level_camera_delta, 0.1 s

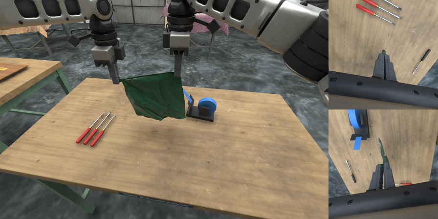R 42 212 407, 0 100 0, -10 0 -100, 5. L -167 252 426, 0 100 0, 8 0 100, 2. Base. Camera 1325, 0 68 73, 100 0 0

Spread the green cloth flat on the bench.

R504504503500500500499 L503492503500500500498 B500500500
